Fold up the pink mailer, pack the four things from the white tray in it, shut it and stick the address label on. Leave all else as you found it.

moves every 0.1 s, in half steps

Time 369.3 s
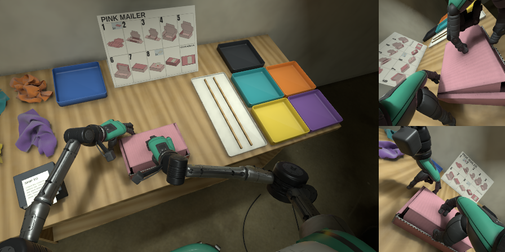C558 R498690332494599513461486591042t516520624i524576625m506577625r490540566l479539560e597656302 L466702350504600506438507422092t515507624i525401625m506399625r490460566l479461560e439644248

R500504500480500491500t499497500
R500506500477500492500m500496500e486488508
R500506500477500492500
R500508500477500492500m500496500 Li499500501
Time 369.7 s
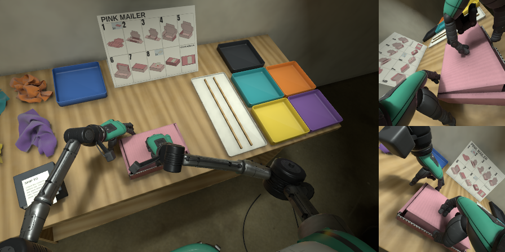C558 R498690332500600498461501592043t515518624i524576625m506576625r490540566l479539560e593654303 L466702350504600506438507422093t515507624i525399625m506399625r490460566l479461560e439643248

R501514498480500491500
R501516498484500492500 Li499500500
R501516498487500495500m500498500
R501512498491500497500 Li500499499
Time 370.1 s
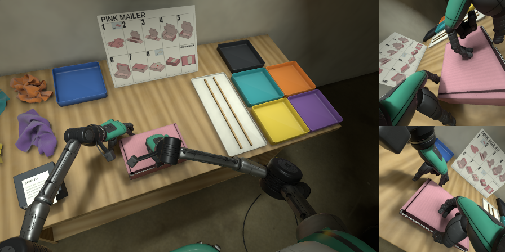C558 R498693331504599488461513591042t515518624i524576625m506573625r490540566l479539560e591654303 L466702350504600506438507422092t515507624i524402627m506399625r490460566l479461560e439644248

Rm500502500 Li500498499
Rm500503500 Li500496498
Li500496497
Li500495497
